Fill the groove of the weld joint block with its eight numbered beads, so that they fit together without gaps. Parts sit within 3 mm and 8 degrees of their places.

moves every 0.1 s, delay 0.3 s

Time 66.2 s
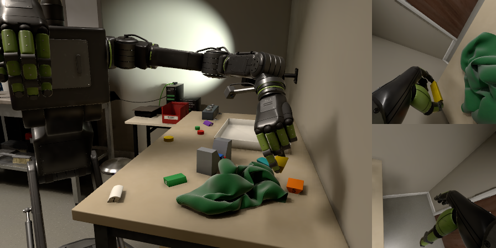C515 R443516357500600500549500413096t515488623i521606624m504606625r487607622l472604602e365505365 L549558389535593485542499591033t515486624i515421625m506457566r490459558l479460553e525514486

L481499543500468500500
L482499543500468500500m500499499r499498499l500499499
L480499544500468501500
L479499545500468501500
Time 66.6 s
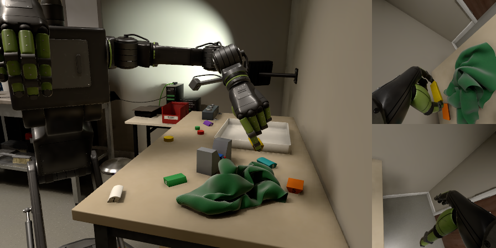C515 R443516357500600500549500413096t515488623i521606624m504606625r487607622l472604602e365505365 L540555408538592502497500600033t515486624i515421625m506456563r490458556l479459551e525509505

L480499545501468500500e499496507
L480501545502467500500
L480503544501467501500
L482508539501471501500
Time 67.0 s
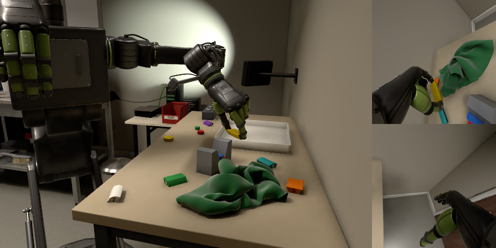C515 R443516357500600500549500413096t515488623i521606624m504606625r487607622l472604602e365505365 L532555428533593517451501587033t515486624i515421625m506455562r490457556l478458550e524509515

L488515528502480500500
L493518517502488500500
L496514508
L498507502
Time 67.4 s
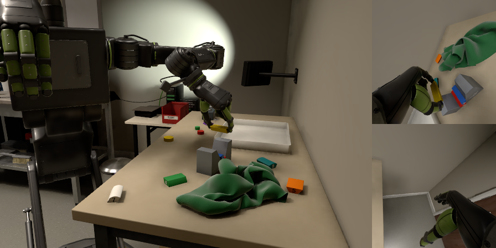C515 R443516357500600500549500413096t515488623i521606624m504606625r487607622l472604602e365505365 L524558446522593529418501558033t515486624i515421625m506455562r490457556l478458550e523508517

hold
hold
hold
L499499500
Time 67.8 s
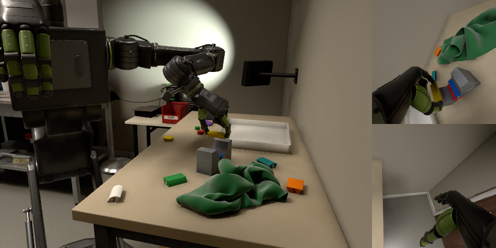C515 R443516357500600500549500413096t515488623i521606624m504606625r487607622l472604602e365505365 L523563449520593532415500552033t515486624i515421625m506455562r490457556l478458550e523510517

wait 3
L499510500
L500522499
L499528499501500499500
L499528500
L498520501
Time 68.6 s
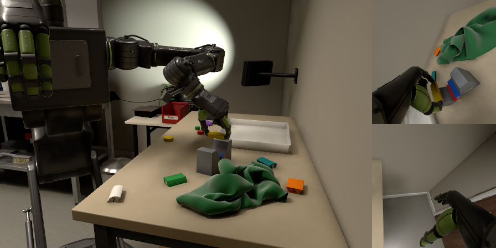C515 R443516357500600500549500413096t515488623i521606624m504606625r487607622l472604602e365505365 L523565449520593532415500552033t515486624i515421625m506455562r490457556l478458550e523511516

L498509501
L498504501
L499502501
hold
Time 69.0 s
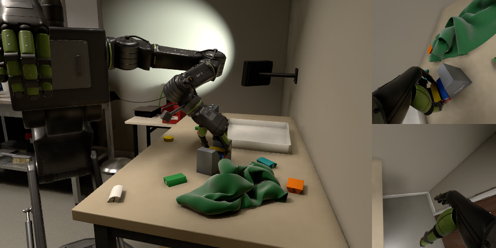C515 R443516357500600500549500413096t515488623i521606624m504606625r487607622l472604602e365505365 L523577449520592533415500552033t515486624i515421625m506455562r490457556l478458550e524514514

L499499500
hold
hold
hold
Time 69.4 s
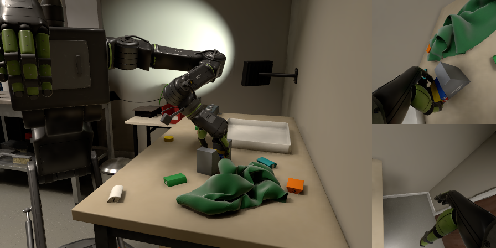C515 R443516357500600500549500413096t515488623i521606624m504606625r487607622l472604602e365505365 L523579449520592533415500552033t515486624i515421625m506455562r490457556l478458550e524515514

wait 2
Lt501492499i501508499
Lt501500500i500501500
Lt500502500i500498500
Lt500504500i500496500
Lt500508500i500492500m500501503r500501502l500501501
Lm500501506r501504503l500501503
Lt500504500m500500507r500501505l501502506
Lm500500506r500501504l500500504
L499494501t500499500m500500505r500499505l500500502
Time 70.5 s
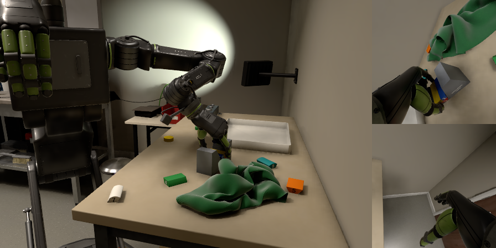C515 R443516357500600500549500413096t515488623i521606624m504606625r487607622l472604602e365505365 L523579449520592533415500552043t515493624i515414625m506456564r490458557l478459551e524515514

L499485501m500501504r500501505l500500502
L497474499500503500500t500502500i500498500
L494464495501509500500r500500502
L491465490500517500500m500500501r500500501l500500502
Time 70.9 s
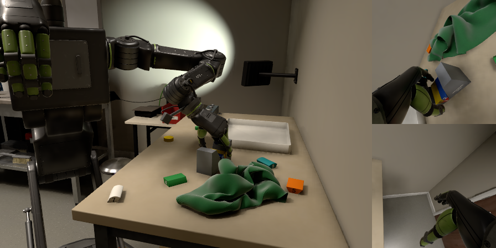C515 R443516357500600500549500413096t515488623i521606624m504606625r487607622l472604602e365505365 L523577449520592533415500552046t515495624i515412625m506456572r490459563l478460556e524515514

L488477486500524500500
L486488484500528500500
L484494484500530500500l501501501
L484496484499530500500
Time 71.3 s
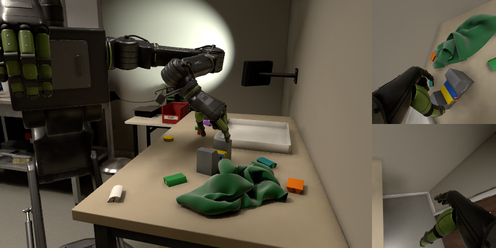C515 R443516357500600500549500413096t515488623i521606624m504606625r487607622l472604602e365505365 L521564446526592529426500567048t514497624i515410625m506457574r490460566l478460558e523511517

L483497484499530501500
L482498485500530501500
L483499485500530501500
L484500485499530501500
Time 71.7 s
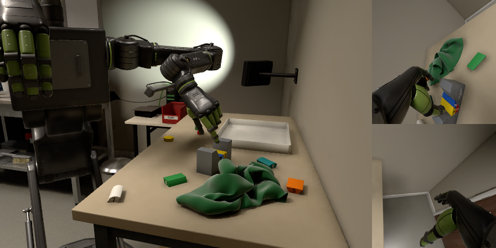C515 R443516357500600500549500413096t515488623i521606624m504606625r487607622l472604602e365505365 L515562438536592515463500593049t515497624i515410625m506457574r490460566l479461560e522509522

L484500487499530501500
L484500488500530501500
L483501487500530500500
L483502487499530500500
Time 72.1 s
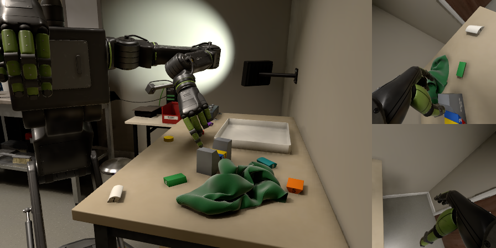C515 R443516357500600500549500413096t515488623i521606624m504606625r487607622l472604602e365505365 L508562431538592498507499600049t515497624i515410625m506457574r490460566l479461560e521508525

L483504489499530501500e504499492
L482507489500530501500e505499487
L482510489500530500500
L483516492500526500500
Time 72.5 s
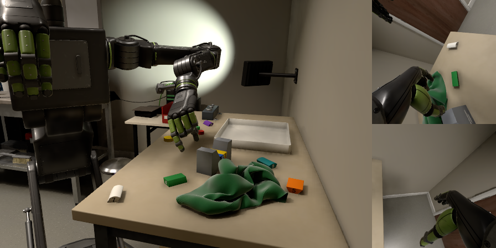C515 R443516357500600500549500413096t515488623i521606624m504606625r487607622l472604602e365505365 L501563424533593481551500586049t515497624i515410625m506457574r490460566l479461560e521509525

L487521495500519500500
L492519497500512500500
L496512499
L499506501
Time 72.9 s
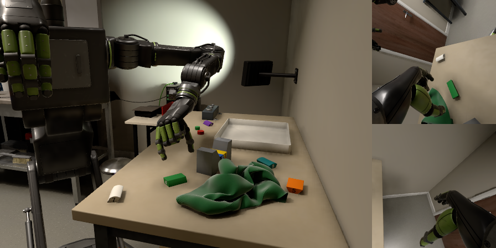C515 R443516357500600500549500413096t515488623i521606624m504606625r487607622l472604602e365505365 L493569420522593470581500559049t515497624i515410625m506457574r490460566l479461560e523509518

hold
hold
hold
hold
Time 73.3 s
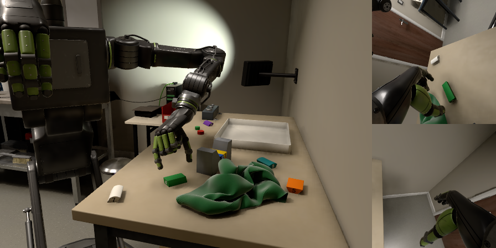C515 R443516357500600500549500413096t515488623i521606624m504606625r487607622l472604602e365505365 L492574419520593469585500553049t515497624i515410625m506457574r490460566l479461560e524512515

hold
L499502501
L499507502
L499515502
L498521502
L498520502
L498515502
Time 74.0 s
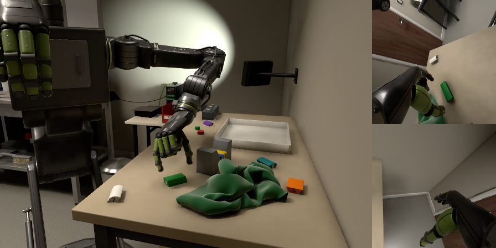C515 R443516357500600500549500413096t515488623i521606624m504606625r487607622l472604602e365505365 L493577420520593468585500553049t515497624i515410625m506457574r490460566l479461560e524512515

L498509501
L498504500
hold
L499499500
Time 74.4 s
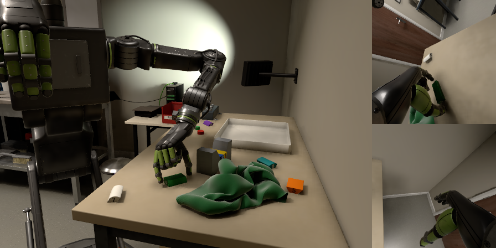C515 R443516357500600500549500413096t515488623i521606624m504606625r487607622l472604602e365505365 L492585420520593469585500553049t515497624i515410625m506457574r490460566l479461560e524514514

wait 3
Lt500488500i500512500
hold
Lt500489500i500511500
Lt501500500i501501500
Lt501495500i501506500m500500498r500500499l500499499
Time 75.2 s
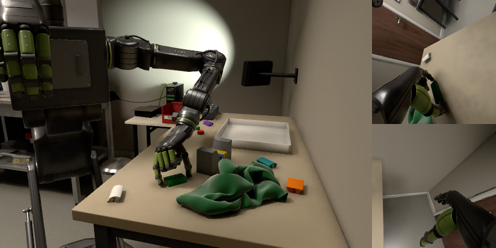C515 R443516357500600500549500413096t515488623i521606624m504606625r487607622l472604602e365505365 L492586420520593469585500553045t515495624i514412626m506457574r490460566l479461560e524515514

Lt501489499i502511499m500500497r500500497l500500497
Lt500487498i501513498m500500497l501500497
Lt500484498i501515498m500500497r500500497l501500497
L499494501i501516498m500500497r500500497l501499498
L498486501t501484498i501515498m500500497r500500497l500500498
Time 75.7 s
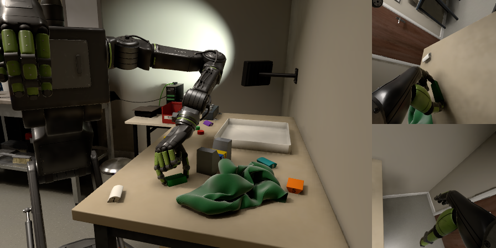C515 R443516357500600500549500413096t515488623i521606624m504606625r487607622l472604602e365505365 L492586420520593469585500553033t515487625i515421626m506457572r490460564l479461558e524515514

L499474501500501500500m500500497r500500497l500500498
L502461502500502500500
L506454505500506500500m500500497r500499497l500499498
L510454511500511500500
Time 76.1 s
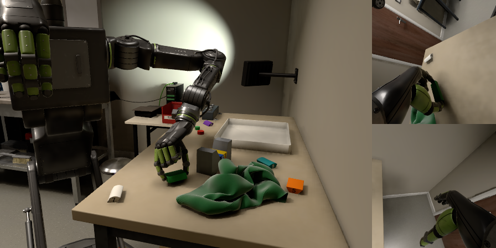C515 R443516357500600500549500413096t515488623i521606624m504606625r487607622l472604602e365505365 L492582420520593468585500553033t515487624i515421625m506457568r490460561l479461555e523514514

L516461517501517500500m500500497l500499498
L523471524501524500500m500499498r500499499
L527481528500528500500
L530490529500529500500
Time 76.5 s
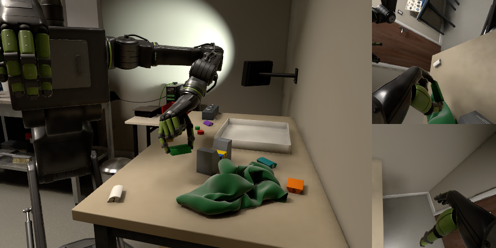C515 R443516357500600500549500413096t515488623i521606624m504606625r487607622l472604602e365505365 L496563424516593466591500542033t515487624i515421625m506457565r490459558l479460552e523509520

L530496528500530500500m500499499r499499499l500499499
L530499528500530500500
L531501528501530500500e505500488
L532503528501530500500e505499485
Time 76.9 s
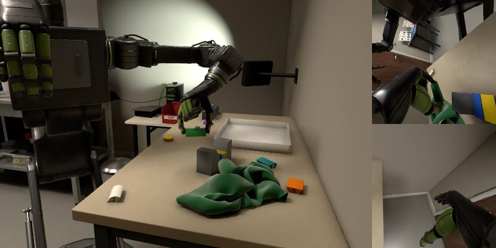C515 R443516357500600500549500413096t515488623i521606624m504606625r487607622l472604602e365505365 L508556435501593462600500502033t515487624i515421625m506456563r490459557l479459551e521507524

L527508525501525500500
L517515519501517499500
L508517512501510499500
L502513506
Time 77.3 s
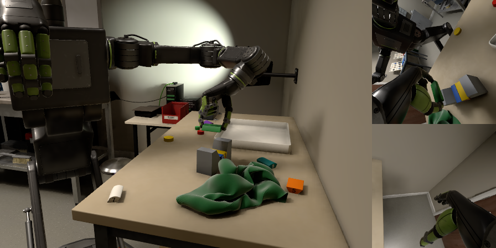C515 R443516357500600500549500413096t515488623i521606624m504606625r487607622l472604602e365505365 L521557447484592464591500459034t515487624i515421625m506455563r490458556l478458551e523507519

L500508502
hold
hold
hold
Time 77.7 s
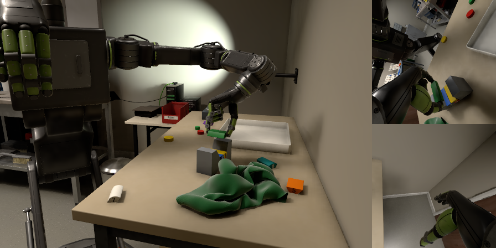C515 R443516357500600500549500413096t515488623i521606624m504606625r487607622l472604602e365505365 L525563452480592467586500448034t515487624i515421625m506455563r490458556l478458551e523509517

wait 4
L499507501
L500515502499499500500
L501519502498499501500
L502519501
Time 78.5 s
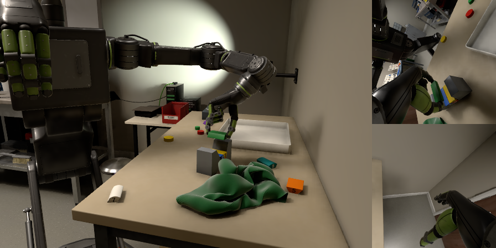C515 R443516357500600500549500413096t515488623i521606624m504606625r487607622l472604602e365505365 L525564452481593468586500449034t515487624i515421625m506455563r490458556l478458551e523509517

L500514500
L498508500
L499504500
L499503500
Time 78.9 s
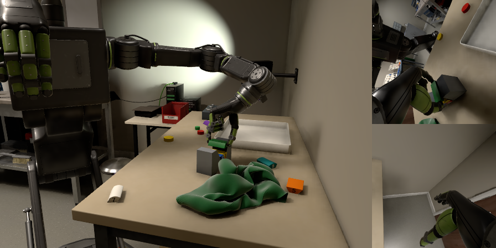C515 R443516357500600500549500413096t515488623i521606624m504606625r487607622l472604602e365505365 L526572452480592466586500449034t515487624i515421625m506455563r490458556l478458551e523511517

L500501501500499500500
L500500501
hold
L499499501
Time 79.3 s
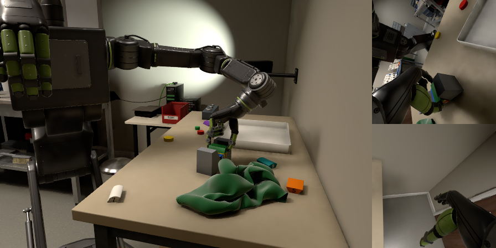C515 R443516357500600500549500413096t515488623i521606624m504606625r487607622l472604602e365505365 L526575452480592466586500449034t514487624i514421625m506455563r490458556l478458551e523511516

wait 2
L499498502
L498497502
Lt503485499r500499499
L498499502t502489499i501511499r500499500
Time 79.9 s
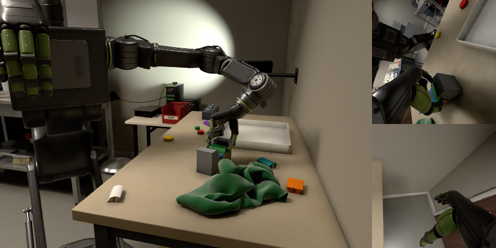C515 R443516357500600500549500413096t515488623i521606624m504606625r487607622l472604602e365505365 L526575452480592466587500450034t514486624i514421625m506455563r490458556l478458551e523512516

Lt501496500i501504500
Lt500501500i500499500r500501500
Lt500503500i500497500
Lt500504500i500495500
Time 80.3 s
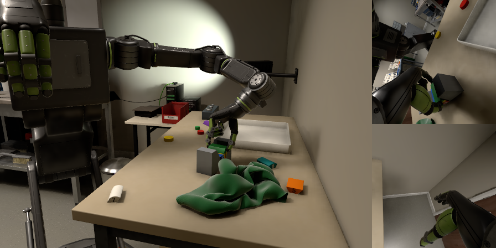C515 R443516357500600500549500413096t515488623i521606624m504606625r487607622l472604602e365505365 L525575452480592465587500450034t514487624i514421625m506455563r490457556l478458551e523511517

L499499500t501508500i500491500m500501505r500500503l501502502
L499499500t501505500i500493500m500502507r500501504l501502505
Li501497500m500502507r500501507l500501504
L499497500t501500500m500500506l500501503
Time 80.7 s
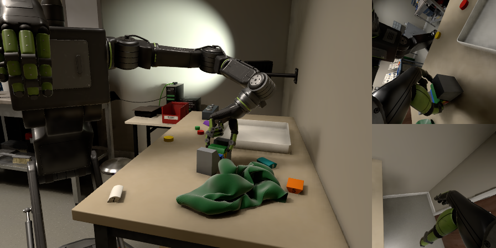C515 R443516357500600500549500413096t515488623i521606624m504606625r487607622l472604602e365505365 L525575452480592466587500450040t513491624i514417626m506455563r490458556l478458551e523511517

L499490499m500500505r500500504l500500503
L500481497500498500500t500502500i500498500r500500502l500500503
L508473490500490500500r500500502l500500503
L517470484500481500500t500501500
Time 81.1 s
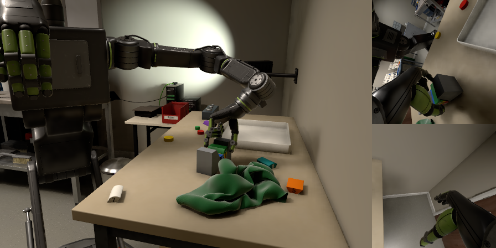C515 R443516357500600500549500413096t515488623i521606624m504606625r487607622l472604602e365505365 L526574452480592466587500450046t515495624i515412626m506457572r490459563l478461555e523511517

L522478480500475500500r500500501
L524488477500471500500l501500501
L524493475500469499500
L524496474500468499500e502497496
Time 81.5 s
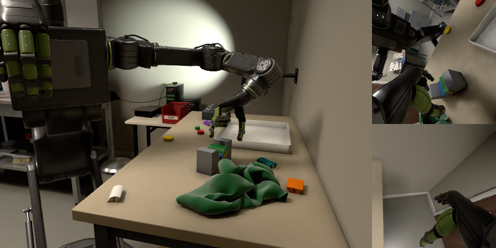C515 R443516357500600500549500413096t515488623i521606624m504606625r487607622l472604602e365505365 L531564447487592462595500468048t515496624i515410626m506457574r490459565l478461559e523510517

L524498475500469499500
L525498474500469499500
L526499474500469500500
L527500475500469500500
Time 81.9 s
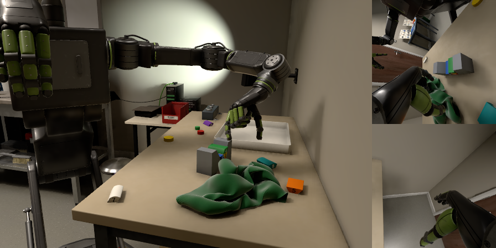C515 R443516357500600500549500413096t515488623i521606624m504606625r487607622l472604602e365505365 L543562435505592462599500514048t515496624i515410626m506457574r490459566l479461560e524509515

L528501475500469499500
L527502474500469499500
L526507474500469499500
L525514475500470499500e502501482
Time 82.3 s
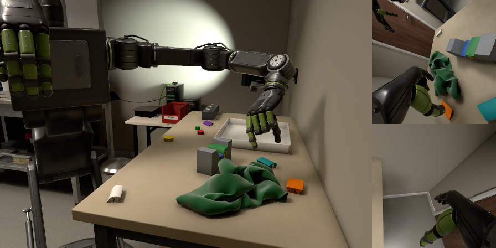C515 R443516357500600500549500413096t515488623i521606624m504606625r487607622l472604602e365505365 L556562424521593469582501558048t515496624i515410626m506457574r490459566l479461560e525510511

L518521482500478499500e501503484
L510523489499487499500e500506488
L503519495
L500510498500499499500
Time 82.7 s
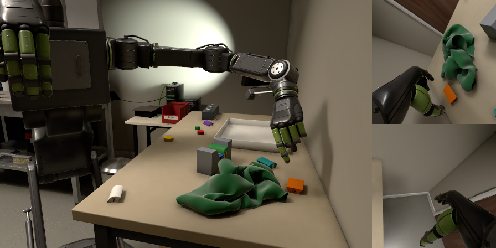C515 R443516357500600500549500413096t515488623i521606624m504606625r487607622l472604602e365506365 L568567414532593482549500587048t515496624i515410626m506457574r490459566l479461560e525510504

L499503500
hold
hold
hold
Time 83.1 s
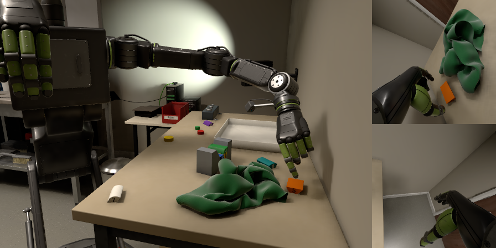C515 R443516357500600500549500413096t515488623i521606624m504606625r487607622l472604602e365505365 L570574411534593484542500591048t515496624i515410626m506457574r490459566l479461560e525512500

hold
L498502501
L498507501
L498514501
L499520500
L499520500500499500500
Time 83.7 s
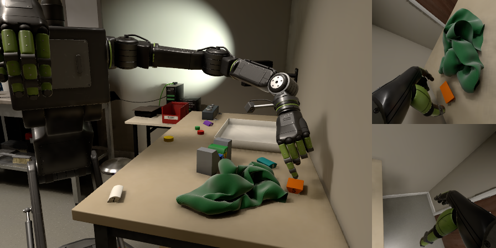C515 R443516357500600500549500413096t515488623i521606624m504606625r487607622l472604602e365505365 L570575412534593484542500591048t515496624i515410626m506457574r490459566l479461560e525513500

L499514499
L499507499
L498503499
hold
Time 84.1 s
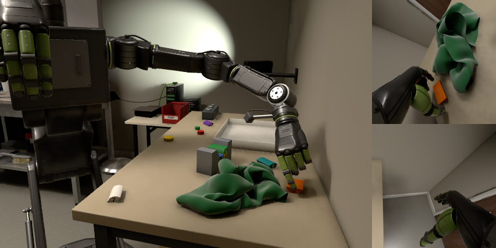C515 R443516357500600500549500413096t515488623i521606624m504606625r487607622l472604602e365505365 L570583412534593485541500591048t515496624i515410626m506457574r490459566l479461560e525516499

hold
hold
hold
hold
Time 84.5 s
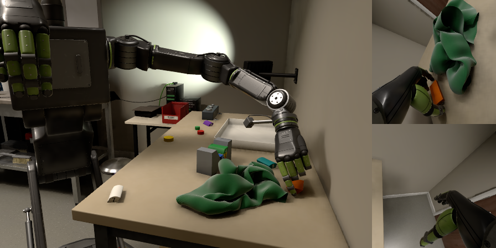C515 R443516357500600500549500413096t515488623i521606624m504606625r487607622l472604602e365505365 L570585411534593485541500591048t515496624i515410626m506457574r490459566l479461560e525518498

Lt500489500i500511500
hold
Lt500489500i500510500
Lt500501500i500501500
Lt500496500i500505500m500500499r500500499l500500499
Lt501490499i501511499m500500497r500500497l500500497
Lt501487498i501513498
Lm500500497r500500497l501500497
L499494501t501484498i502515498m500500497r500500497l501500498
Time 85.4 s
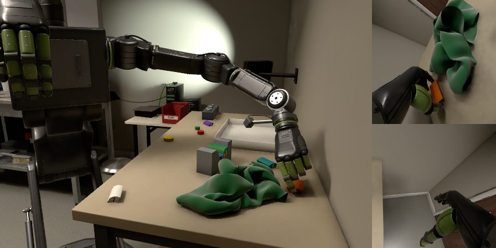C515 R443516357500600500549500413096t515488623i521606624m504606625r487607622l472604602e365505365 L570585411534593485541500591035t515488625i515419626m506457574r490459566l479461559e525518498

L499486501m500500497l500500498
L497472501500501500500m500500497r500500497l500500498
L495457502500503500500
L491450506500508500500m500500497r500499497l500499498e501481512
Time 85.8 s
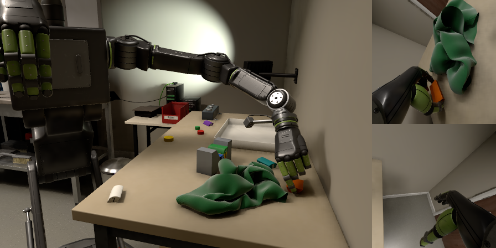C515 R443516357500600500549500413096t515488623i521606624m504606625r487607622l472604602e365505365 L570585411534593485541500591033t515487624i515421625m506457570r490460562l479461556e525517498

L484453512500515500500e501483512
L477462516500522500500m500500497r500499498l500499498
L472474518500527500500
L469485521500530500500
